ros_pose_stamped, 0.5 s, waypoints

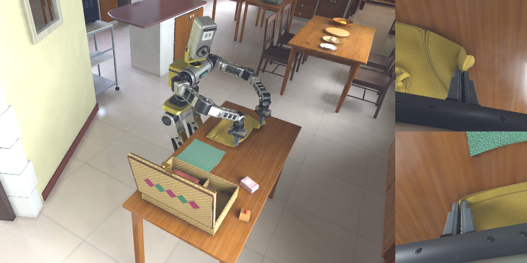R 480 -162 36, 6 0 -100, -100 0 -6, 4. L 542 138 59, 6 0 -100, 92 -38 6, 4. Base. Camera 934 -1698 1287, -35 72 -60, 87 49 8
right_pose: {position: {x: 0.4799, y: -0.1619, z: 0.0357}, orientation: {x: -0.707, y: 0.706, z: -0.019, w: 0.021}}
right_gripper: {position: 0.0039}
left_pose: {position: {x: 0.5418, y: 0.1382, z: 0.0589}, orientation: {x: 0.831, y: 0.555, z: 0.025, w: 0.016}}
left_gripper: {position: 0.0035}
base: {forward: 0.0000, left: 0.0000, turn_left: 0.000}

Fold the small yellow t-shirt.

right_pose: {position: {x: 0.4638, y: -0.1618, z: 0.0477}, orientation: {x: -0.706, y: 0.705, z: -0.047, w: 0.050}}
right_gripper: {position: 0.0012}
left_pose: {position: {x: 0.4971, y: 0.1361, z: 0.0989}, orientation: {x: 0.815, y: 0.576, z: 0.058, w: 0.041}}
left_gripper: {position: 0.0017}
base: {forward: -0.0005, left: 0.0000, turn_left: 0.000}
